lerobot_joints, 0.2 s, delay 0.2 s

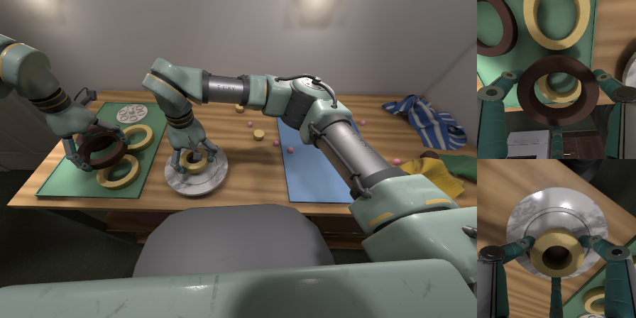R joints 84 -4 -80 92 -140 125 146, 414 114 84, 0 0 -100, 9 100 0, 78, tips 0 -46 146, 41 24 147, -41 23 146. L joints 104 67 -99 109 -120 111 -64, 441 381 117, 0 0 -100, 35 -94 0, 118, tips 0 69 148, 57 -31 148, -59 -31 148. Torso joints 305. Base. Camera 99 -1 510, 58 -3 -81, -5 -100 0
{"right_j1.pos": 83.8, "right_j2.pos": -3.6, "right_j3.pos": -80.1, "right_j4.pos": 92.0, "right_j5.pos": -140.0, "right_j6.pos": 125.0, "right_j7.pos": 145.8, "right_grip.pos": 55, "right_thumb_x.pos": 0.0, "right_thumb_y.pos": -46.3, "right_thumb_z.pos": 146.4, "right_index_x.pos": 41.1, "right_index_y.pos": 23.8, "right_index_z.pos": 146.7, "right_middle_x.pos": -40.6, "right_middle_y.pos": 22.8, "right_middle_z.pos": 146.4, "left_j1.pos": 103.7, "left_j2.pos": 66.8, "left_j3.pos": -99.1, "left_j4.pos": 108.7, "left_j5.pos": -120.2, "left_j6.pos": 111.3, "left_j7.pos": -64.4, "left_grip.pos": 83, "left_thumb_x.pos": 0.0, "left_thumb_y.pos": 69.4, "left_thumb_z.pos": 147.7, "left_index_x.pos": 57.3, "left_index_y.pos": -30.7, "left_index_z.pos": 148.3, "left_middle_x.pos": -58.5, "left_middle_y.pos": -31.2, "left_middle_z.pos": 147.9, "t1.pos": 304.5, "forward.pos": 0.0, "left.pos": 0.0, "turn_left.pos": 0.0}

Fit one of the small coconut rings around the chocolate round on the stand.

{"right_j1.pos": 82.4, "right_j2.pos": -3.5, "right_j3.pos": -80.8, "right_j4.pos": 92.2, "right_j5.pos": -140.8, "right_j6.pos": 124.0, "right_j7.pos": 146.3, "right_grip.pos": 44, "right_thumb_x.pos": 0.0, "right_thumb_y.pos": -40.0, "right_thumb_z.pos": 145.5, "right_index_x.pos": 32.5, "right_index_y.pos": 18.9, "right_index_z.pos": 145.7, "right_middle_x.pos": -31.3, "right_middle_y.pos": 17.0, "right_middle_z.pos": 145.3, "left_j1.pos": 103.7, "left_j2.pos": 66.8, "left_j3.pos": -99.1, "left_j4.pos": 108.7, "left_j5.pos": -120.2, "left_j6.pos": 111.3, "left_j7.pos": -64.4, "left_grip.pos": 72, "left_thumb_x.pos": -2.0, "left_thumb_y.pos": 51.6, "left_thumb_z.pos": 149.6, "left_index_x.pos": 45.3, "left_index_y.pos": -21.7, "left_index_z.pos": 149.3, "left_middle_x.pos": -39.5, "left_middle_y.pos": -14.4, "left_middle_z.pos": 148.9, "t1.pos": 304.6, "forward.pos": 0.0, "left.pos": 0.0, "turn_left.pos": 0.0}
